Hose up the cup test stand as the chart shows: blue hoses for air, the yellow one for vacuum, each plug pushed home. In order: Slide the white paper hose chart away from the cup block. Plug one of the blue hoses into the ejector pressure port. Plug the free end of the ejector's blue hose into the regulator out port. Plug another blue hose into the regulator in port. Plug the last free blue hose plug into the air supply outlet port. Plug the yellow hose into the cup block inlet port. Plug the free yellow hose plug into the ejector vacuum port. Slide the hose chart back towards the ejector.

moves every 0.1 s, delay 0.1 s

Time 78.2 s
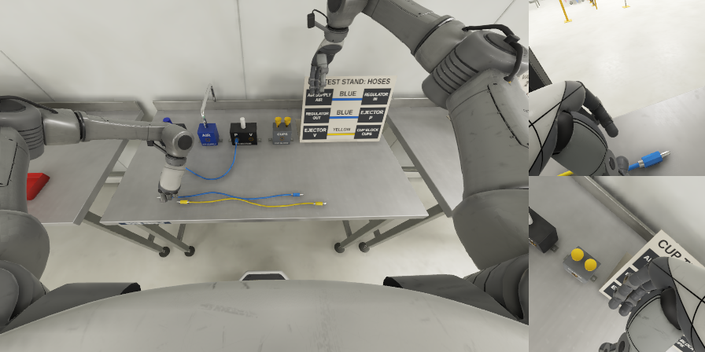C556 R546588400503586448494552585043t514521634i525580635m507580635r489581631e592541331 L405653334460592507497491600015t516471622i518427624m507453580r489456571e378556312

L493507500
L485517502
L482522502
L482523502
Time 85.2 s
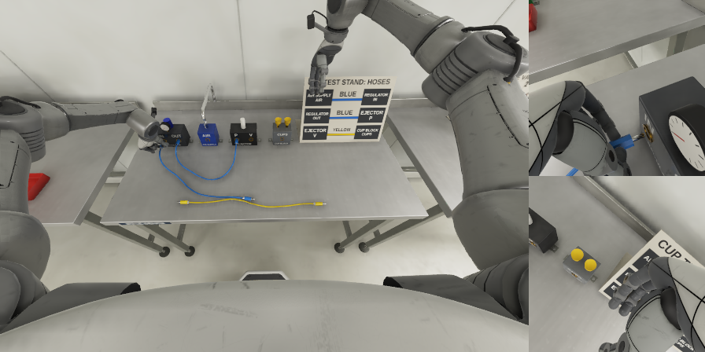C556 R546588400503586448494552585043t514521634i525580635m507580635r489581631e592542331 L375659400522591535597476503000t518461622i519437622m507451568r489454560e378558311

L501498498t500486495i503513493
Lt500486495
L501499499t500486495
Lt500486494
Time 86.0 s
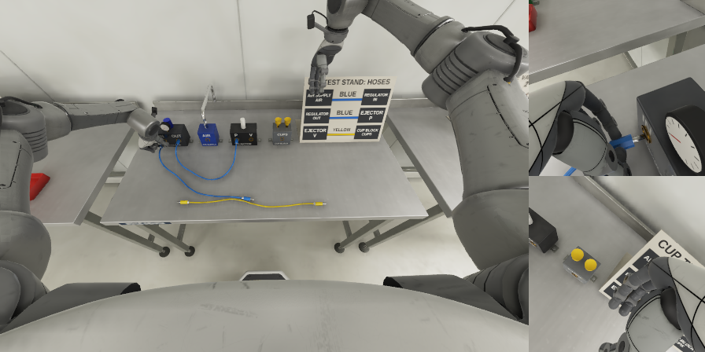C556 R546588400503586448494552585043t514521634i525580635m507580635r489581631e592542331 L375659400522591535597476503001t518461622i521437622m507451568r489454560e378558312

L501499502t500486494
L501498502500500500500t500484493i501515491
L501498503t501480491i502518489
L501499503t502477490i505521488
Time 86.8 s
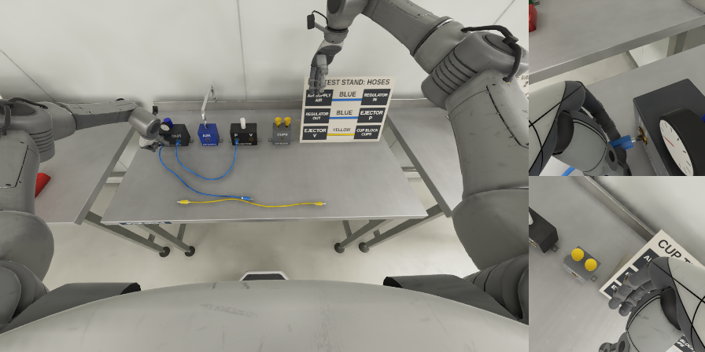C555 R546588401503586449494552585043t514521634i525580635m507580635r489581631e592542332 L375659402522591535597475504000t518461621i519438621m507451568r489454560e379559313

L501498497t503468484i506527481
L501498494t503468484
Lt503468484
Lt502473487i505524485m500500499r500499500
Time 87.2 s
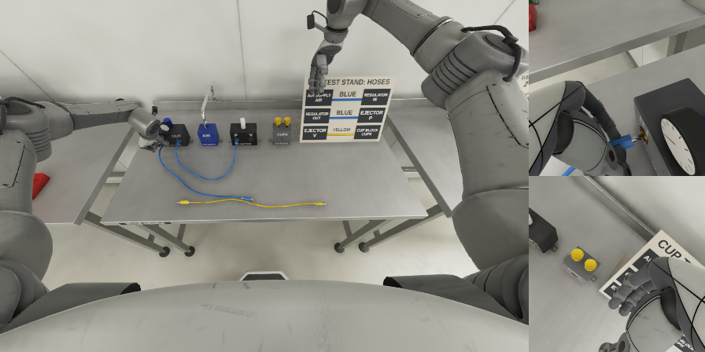C556 R546588400503586448494552585043t514521634i525580635m507580635r489581631e592542331 L375659401522591535597475504000t518460621i520438621m507451568r489454560e379558312

Lt501478491i503519489m500499498r500499499
Lt501483494i503515493
Lt500486495i502512494
Lt500486494m500501501
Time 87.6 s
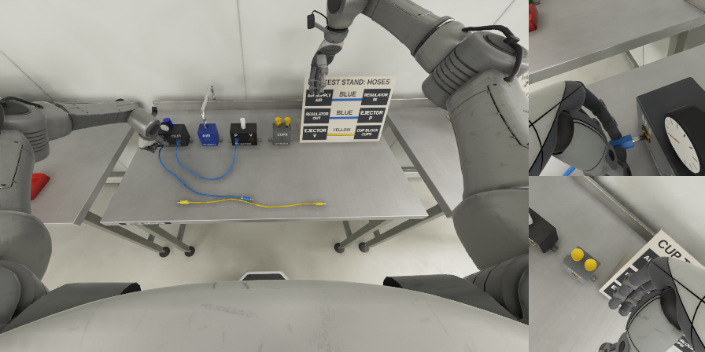C556 R546588400503586449494552585043t514521634i525580635m507580635r489581631e592542331 L375659400522591535597475504001t518461622i522437622m507450566r489453559e378558312

L501499498t500485494r500500501
Lt501485494
L500498498t501485494m500500501
Lt501485494
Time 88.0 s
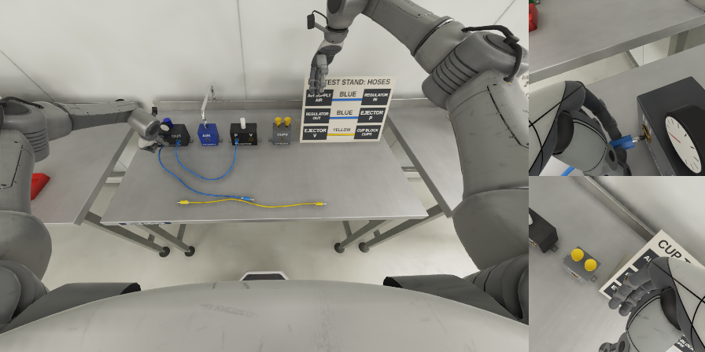C556 R546588400503586448494552585043t514521634i525580635m507580635r489581631e592542331 L375659400522591535597475504001t518461622i521437622m507451567r489453560e378558312

Lt501485494r500501500
Lt501485494
Lt501485494
Lt501485494
L501498499499498500500t501485494
L502499499496494500500t501485494
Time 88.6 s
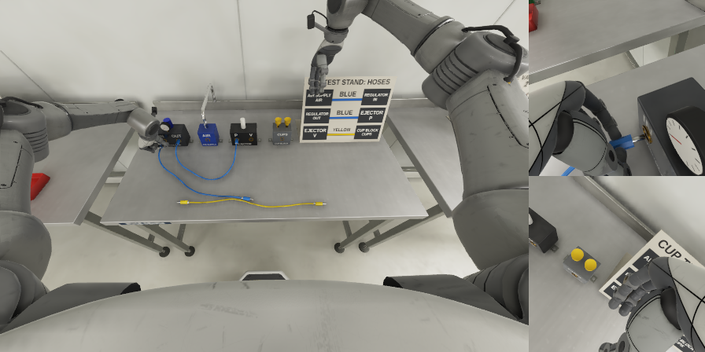C556 R546588400503586448494552585043t514521634i525580635m507580635r489581631e592542331 L375659400522591535597475504001t518461622i521437622m507451567r489454560e378558312

L502500500496493500500t501485494
L502500501498496500500t501485494
Lt502485494
L501498501t502485494
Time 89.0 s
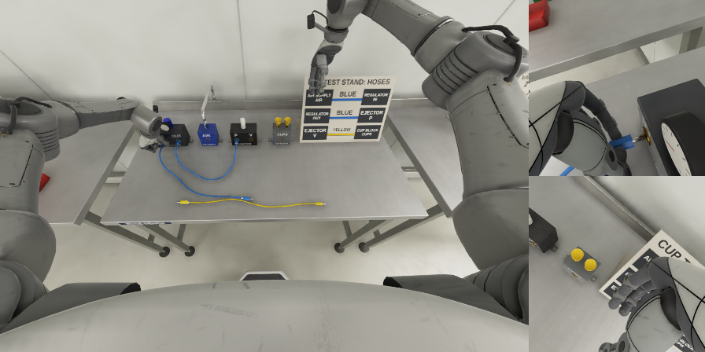C556 R546588400503586448494552585043t514521634i525580635m507580635r489581631e592542331 L375660400519593532596476513001t518461622i521437622m507451567r489454560e381560314

L500498502t502485494
L501498502t502485494
L501499501t502485494
hold
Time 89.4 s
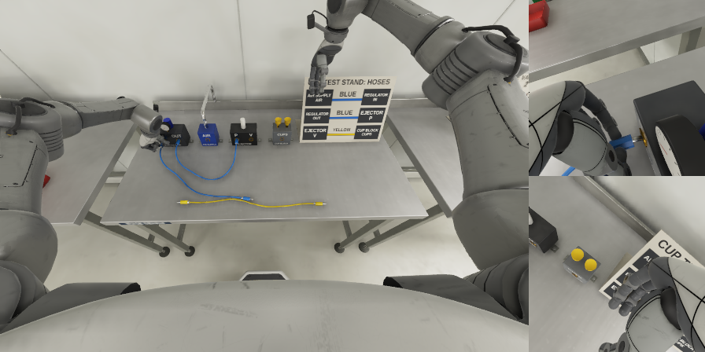C556 R546588400503586449494552585043t514521634i525580635m507580635r489581631e592542331 L375660402519593532596476513001t518461622i521437622m507451567r489454560e382561315

hold
Lt502483493i501514493
L501498500t502485494i501513494
Lt502485494
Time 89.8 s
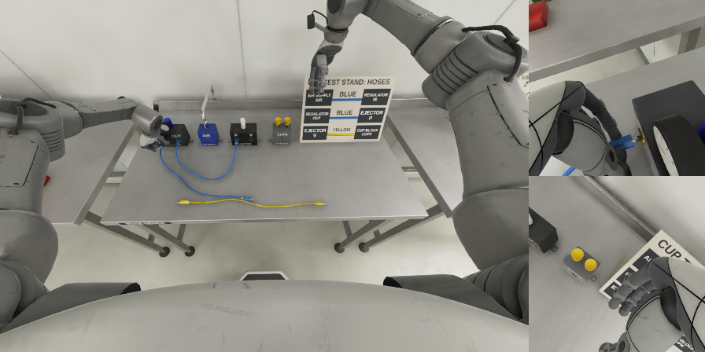C556 R546588400503586448494552585043t514521634i525580635m507580635r489581631e592542331 L375660402519593532596476513001t518461622i520437622m507451567r489454560e382561315

Lt503482492i503516492
L500499500t503476489i504520488
L500498502t504474487i503524485
L501497505t504471485i503526482
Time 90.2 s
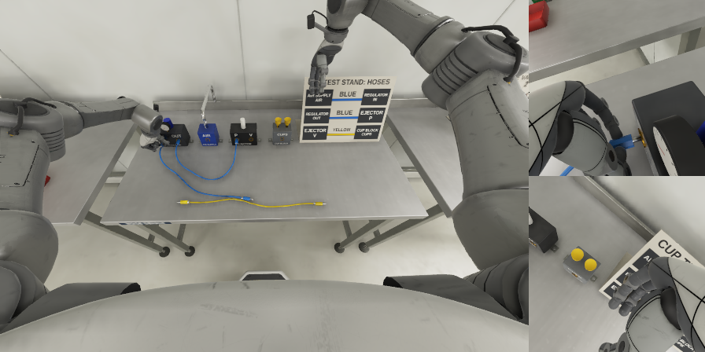C556 R546588400503586449494552585043t514521634i525580635m507580635r489581631e592542331 L375660402519593532596476513000t518460622i522437622m507451567r489454560e383561315

L500498506t505468482i507528480
L500499507t504468483
L500499507t504468483i506527481
L500499508t504468484
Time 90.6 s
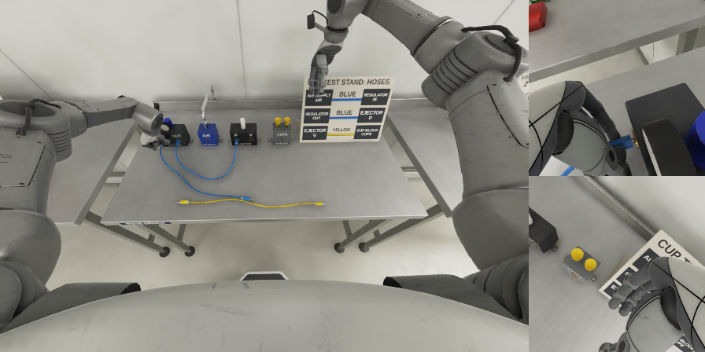C555 R546588400503586449494552585043t514521634i525580635m507580635r489581631e592542332 L375660404519593532596476513000t518460621i519438621m507451567r489454560e384562316

L499499509t504468484
L500499509t504468483
L500499506t504468483
Lt504468483i506527482
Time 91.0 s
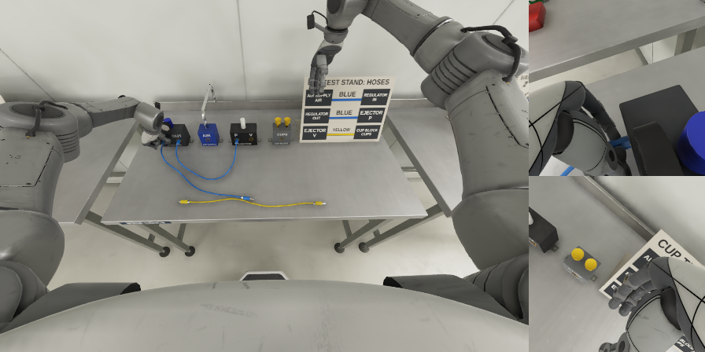C555 R546588401503586449494551586043t514521634i525580635m507580635r489581631e591542332 L375660407519593532596476513000t518461621i519438621m507451567r489454560e386564318

Lt504468483
Lt504468483
L500498505t504468483
L500498502t504468484
L500498500t504468484
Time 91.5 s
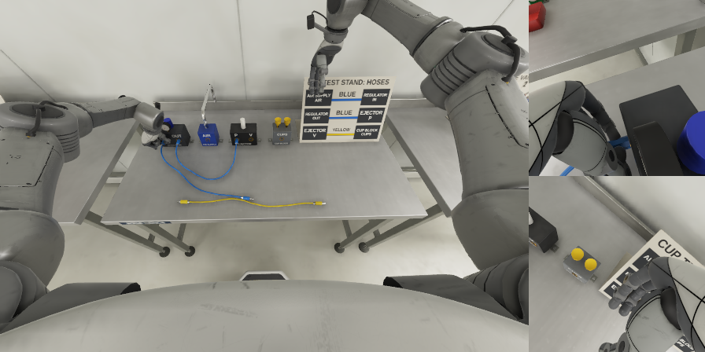C555 R546588401503586449494551586043t514521634i525580635m507580635r489581631e591542333 L375660407519593532596476513000t518461621i519438621m507451567r489454560e386564318

L500498498t504468483
L501498497t504468483
L501498497t504468483
Lt504468483
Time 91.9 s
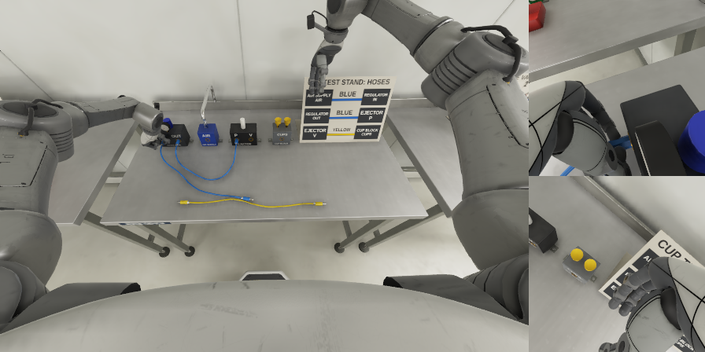C556 R546588400503586448494552585043t514521634i525580635m507580635r489581631e592542331 L375660405519593533596476512000t518460621i519438621m507451567r489454560e385563316

Lt504468483
Lt504468483
Lt502481492i503517491
Lt500498499i500502499
Lt500501500i499500500
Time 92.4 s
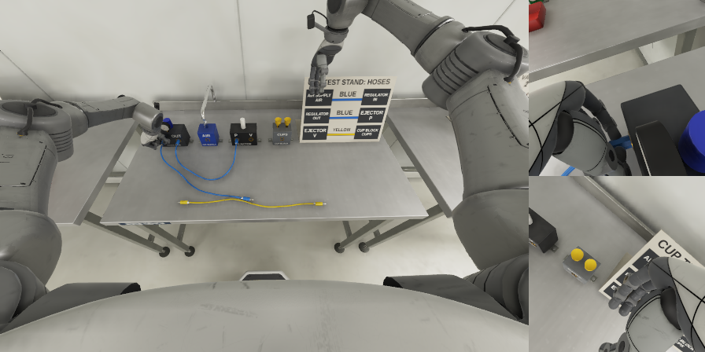C556 R546588400503586448494552585043t514521634i525580635m507580635r489581631e592542331 L375660405519593532596476513000t518461621i521437622m507451567r489454560e385562316

Li499500500
Lt500500499i500500499
Lt500500499i500500499
Lt500503499i499496499
Lt499508501i498492501m500501505r500502505
Lt498508501i498492502m500502508
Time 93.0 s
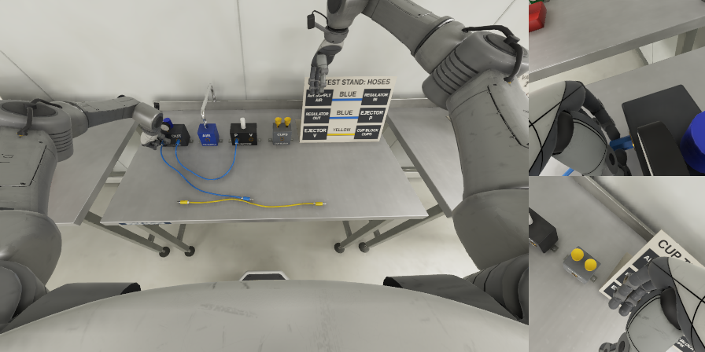C556 R546588400503586448494552585043t514521634i525580635m507580635r489581631e592542331 L375660405519593532596476513005t517464621i519435621m507451567r489454560e385562316

Lt499505501i499496502m500502508r500501506
L500494497m499500506r500501506
L498486493m499500505r500501506
L497479489
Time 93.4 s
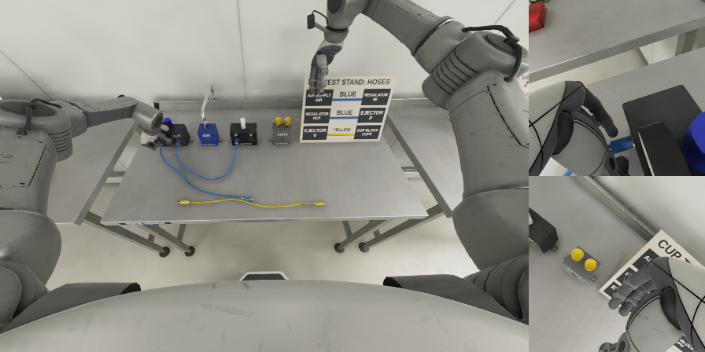C556 R546588400503586448494552585043t514521634i525580635m507580635r489581631e592542331 L375659404519593532596476513015t516471622i517427624m507453577r489456567e384562316

L498475487m500500502e490480495
L501470484
L504462480499501500500
L513463476500507501500
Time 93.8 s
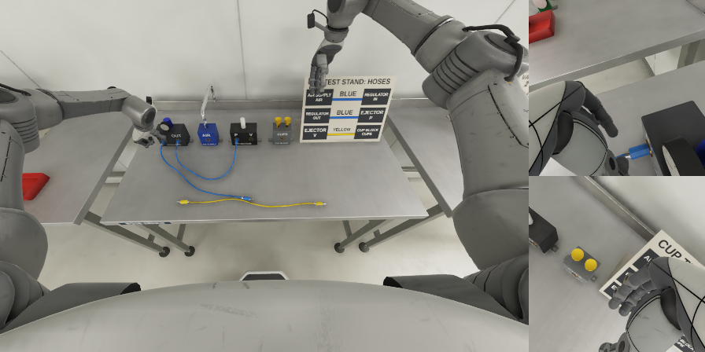C556 R546588400503586448494552585043t514521634i525580635m507580635r489581631e592541331 L374648399519592533596476513015t516471622i517427624m506453580r489457571e377551311

L529475474500516501500
L541489475500522501500
L545498477501525502500
L547503478501526502500
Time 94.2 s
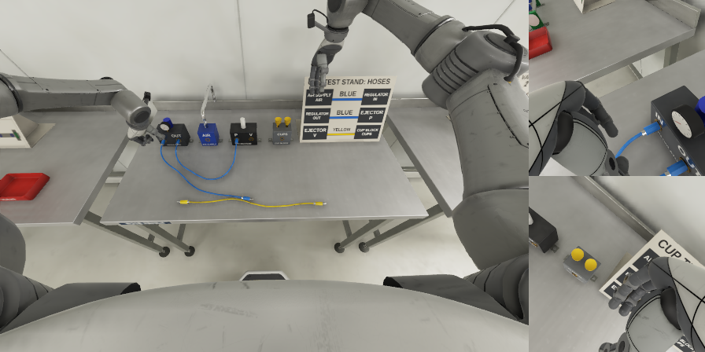C556 R546587400503586448494552585043t514521634i525580635m507580635r489581631e592541332 L385638389524593529597478492015t516471622i517427624m506453580r489457571e370539304

L547503478501526501500
L547503477502526501500e502497502
L547504476502526501500e503497503
L547505474502525500500e504500504
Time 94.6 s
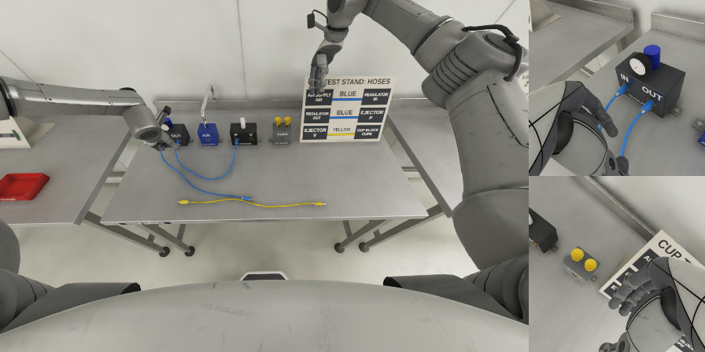C556 R546588400503586448494552585043t514521634i525580635m507580635r489581631e592542331 L405640379531593521587482454015t516471622i517427624m506453580r489457571e369536302

L547506472502525500500e503504504
L547507471502526500500e503506505
L547508470502526500500e505507507
L547509468502525499500e508511509
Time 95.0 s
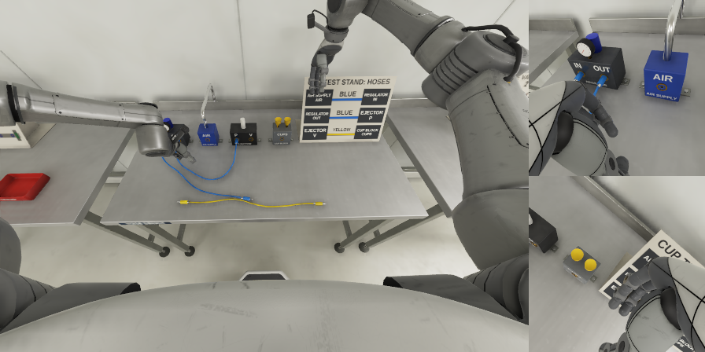C556 R546588400503586448494552585043t514521634i525580635m507580635r489581631e592542331 L426643367536593511563485424015t516471622i517427624m506453580r489457571e370537303

L546509467503524499500e507511509
L547510466503525499500
L546510466502525499500
L545510466502524499500
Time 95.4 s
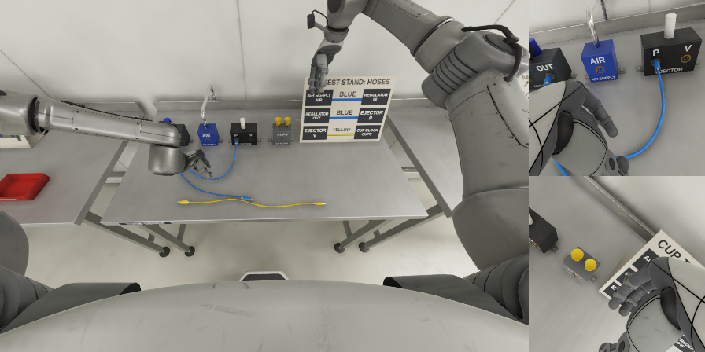C556 R546588400503586448494552585043t514521634i525580635m507580635r489581631e592542332 L447647353538592500530488405015t516471622i517427624m506453580r489457571e372541307

L544510467502523498500
L539509470501520498500e517513516
Re495503502 L530506477501516498500e512513510
L520504484501511499500e504513504
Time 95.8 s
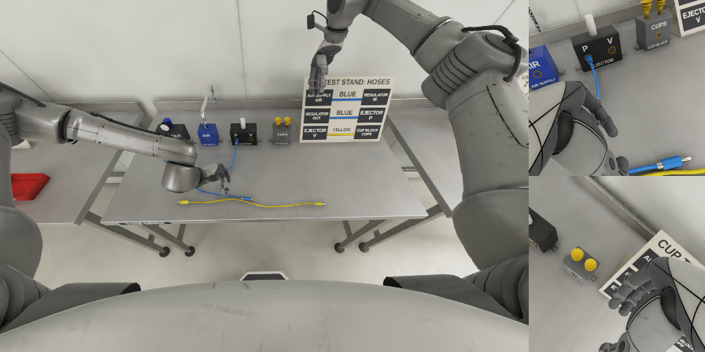C556 R546588400503586448494552585043t514521634i525580635m507580635r489581631e592542332 L466652339538592489495490401015t516471622i517427624m506453580r489457571e379548313

Le500509500
L502500498
hold
L500499499
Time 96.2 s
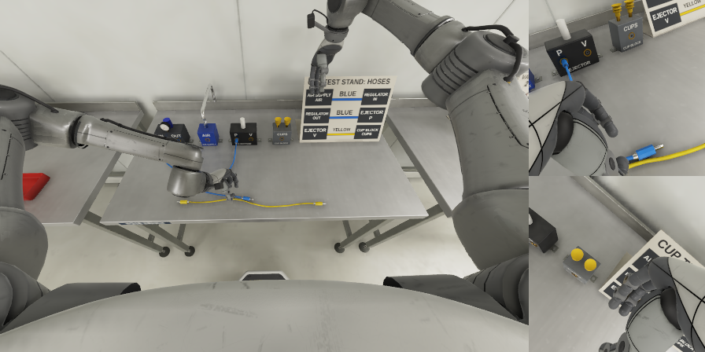C556 R546588400503586449494552585043t514521634i525580635m507580635r489581631e592542332 L471653335537592486485491401015t516471622i517427624m506453580r489457571e379551313

hold
L501500499t500499500i500502500
L506508499i500502499
L512517499500500501500t501491498i502509497m500500498r500500499
L515522499500500502500t500498500i500502500m500499500r500500501
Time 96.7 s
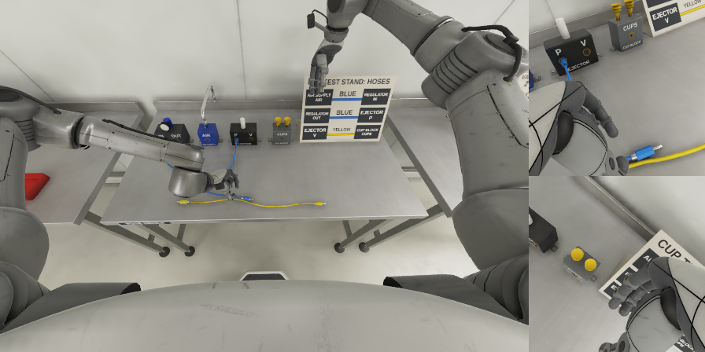C556 R546588400503586449494552585043t514521634i525580635m507580635r489581631e592542332 L472654335538592486486491401014t516471622i518428624m506453580r489457571e380553314

L516523498501499502500t500495499i500505499m500499500r500500499
L512520498t499502501i499498501m500500501r500500501
L506516499501500501500i500498501m500500501
L503512498
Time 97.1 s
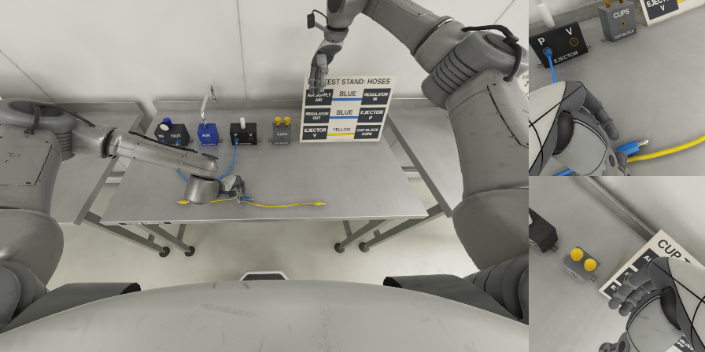C556 R546588400503586448494552585043t514521634i525580635m507580635r489581631e591542331 L478664335535593487487491401007t517466621i518433623m507453579r489457571e386564317

L501510499
L501506499
L500503498
Li499499501
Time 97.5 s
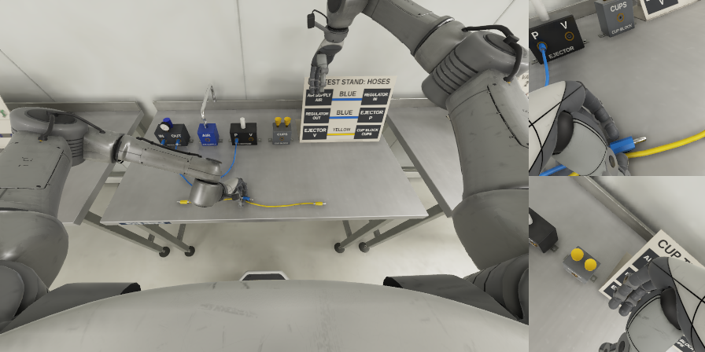C556 R546588400503586449494552585043t514521634i525580635m507580635r489581631e592542332 L479668335535593487486492401010t517468622i519431623m507453580r489457572e388567318

hold
Lt500499500
Lt501496500i500503501
hold
Lt501496500i500503501
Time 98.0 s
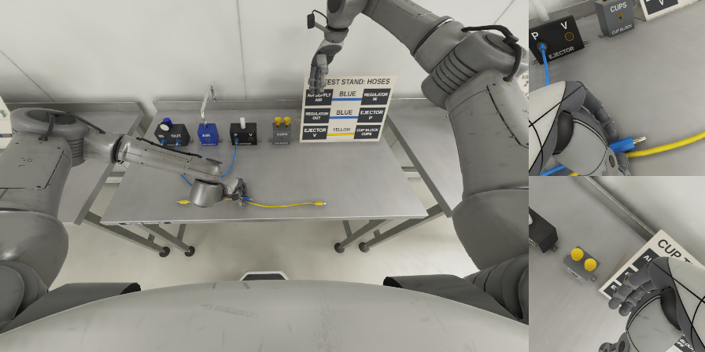C556 R546588400503586448494552585043t514521634i525580635m507580635r489581631e592542332 L479668335535593488486492401008t517467622i518432623m507453580r489457572e388568318

Lt501496500i500503501
Li500498501
Lt500498500i500501500
Lt501488496i502511495m500500498r500500498
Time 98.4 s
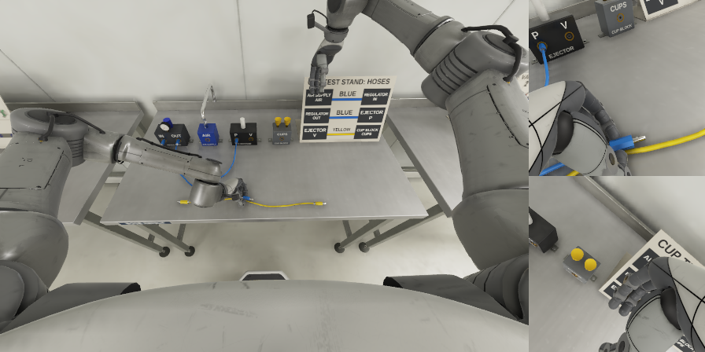C555 R546588400503586449494552585043t514521634i525580635m507580635r489581631e592542332 L479668335535593487486492401004t517464622i519435623m507453580r489457572e388568318

Lt502476490i504522488m500500496r500500497
Lt504467483i506529480r500500497
L499499500t504468483m500500497r500500497
L497489500t504468484i506527482m500500497r500500497e500487503
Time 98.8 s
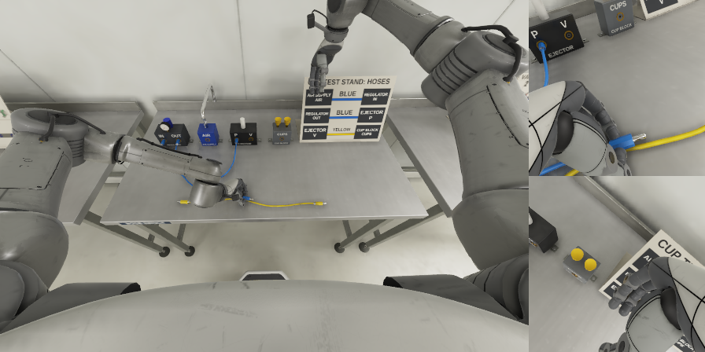C555 R546588400503586448494552585043t514521634i525580635m507580635r489581631e592542332 L479669335535593487486492401000t518462621i520438621m507453577r489456569e388568318

L494477500t504468484m500500497r500500497
L491471501499498500500t504468484i506527482m500500497r500500497
L489472504499495500500t504468483m500500497r500499497
L485476510499489500500t504468483m500500497r500499497
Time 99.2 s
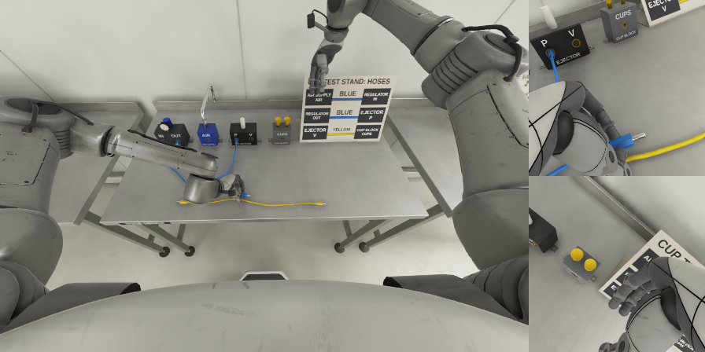C556 R546588400503586448494552585043t514521634i525580635m507580635r489581631e592541331 L476661335535593487488491401000t518461621i519438621m507453573r489456565e385560317

L481481517498482500500t504469483m500500497r500499497
L477484522498477500500t504469483m500499497r500499498
L476485524498475500500t504469483e494492496
L475486524498474500500t504469483m500499499r500498499e497492498
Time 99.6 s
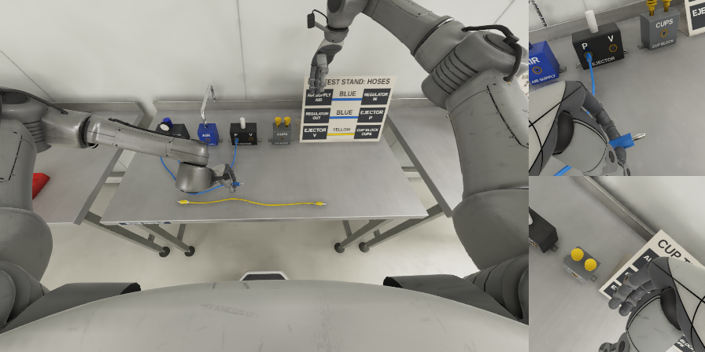C556 R546588400503586448494552585043t514521634i525580635m507580635r489581631e592542332 L468652343538592494513489401000t518461621i519438621m507453569r489455561e380554314

L476486524498473499500t504469483e498493499
L476488524498473499500t504469483
L476491525498473499500t504469483
L476495525498473499500t504469483
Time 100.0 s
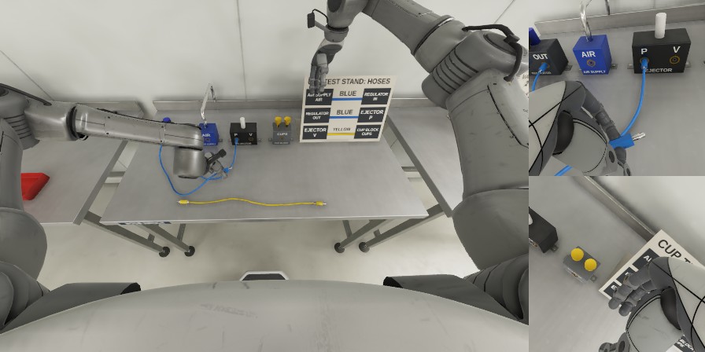C556 R546587400503586448494552585043t514521634i525580635m507580635r489581631e592541332 L457646354539592507550485415000t518461621i519438621m507452568r489453560e378551313

L476498525498473499500t504469483
L477501524498474499500t504469483
L477504524499474499500t504469483
L477506524499473499500t504469483
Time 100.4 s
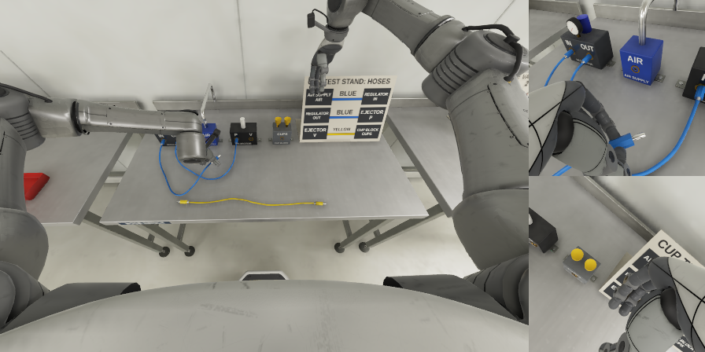C556 R546587400503586449494552585043t514521634i525580635m507580635r489581631e592541331 L446645366536591519580481443000t518461621i519438621m507452568r489453560e379552313

L476508524499473498500t504469483
L477509525500474498500t504469483
L478510526500475499500t504469483
L483513528500479499500t504469483
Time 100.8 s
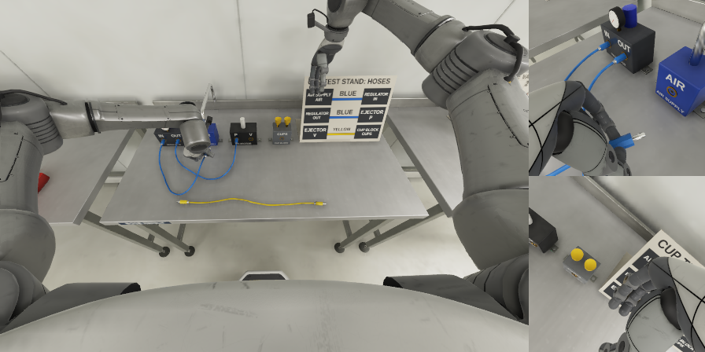C556 R546587400503586449494552585043t514521634i525580635m507580635r489581631e592541331 L435649378528591531595477479000t518461621i519438621m507452568r489453560e382558315

L487517530501485499500t504469483
L492518527501492500500t504469483
L497515522t504469483
L500508513t504469483
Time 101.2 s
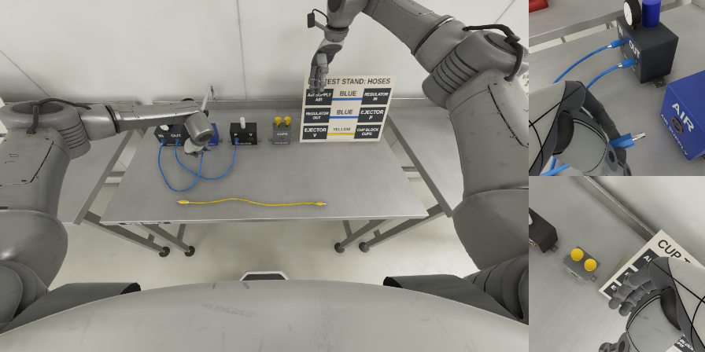C556 R546587400503586449494552585043t514521634i525580635m507580635r489581631e592541331 L429656391522591536597476503000t518461621i519438621m507452568r489453560e390565319

L501502503t504469483
Lt504469483
Lt504469483
L500499499t504469483
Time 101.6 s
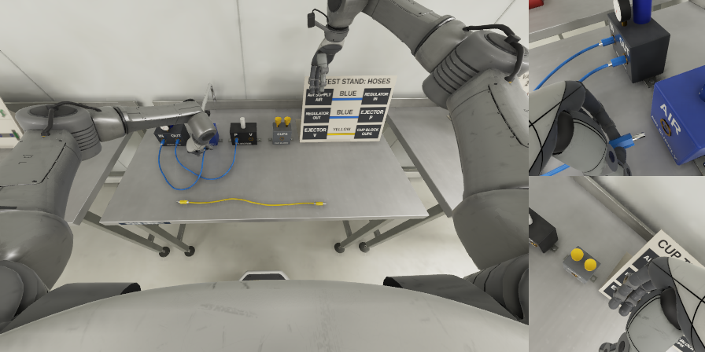C556 R546587400503586449494552585043t514521634i525580635m507580635r489581631e592541331 L429658395521590537597476503000t518461621i519438621m507452568r489453560e392567320

Lt504469483
Lt504469483
Lt504469483
Lt504469483
Lt504469483
L500499503497498500500t504469483
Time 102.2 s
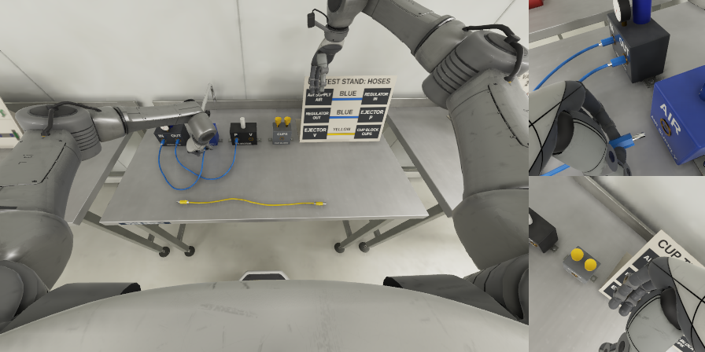C556 R546587400503586448494552585043t514521634i525580635m507580635r489581631e592541331 L429659395521590537597476503000t518461621i519438621m507452568r489453560e392567320

L501500509494496500500t504469483
L502500513493497499500t504469483
L501500515495498500500t504469483
L500499510498498500500t504469483
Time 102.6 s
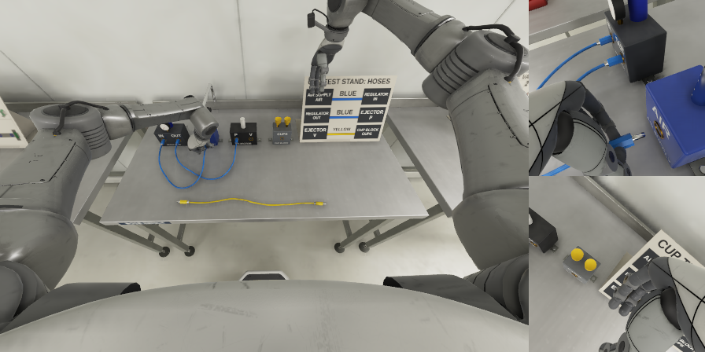C556 R546587400503586449494552585043t514521634i525580635m507580635r489581631e592541331 L429659398521593531597476508000t518461621i519438621m507452568r489453560e397568323

Lt504469483
Lt504469483
Lt504469484
Lt504469484
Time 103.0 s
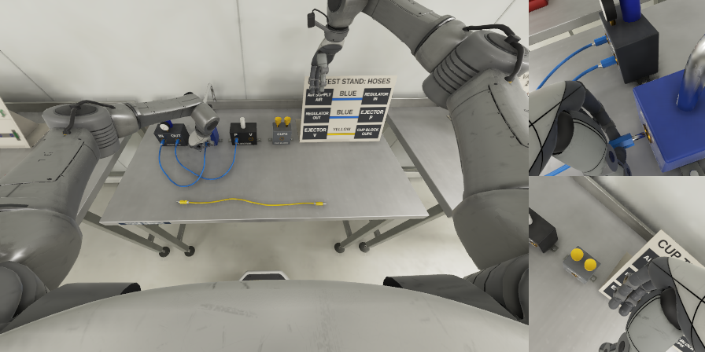C556 R546587400503586449494552585043t514521634i525580635m507580635r489581631e592541331 L429659401520593529596476510000t518461621i519438621m507452568r489453560e400569324

Lt504469483
Lt504469483
Lt504469483
Lt504469483
Lt504469483
L500499500t504469483
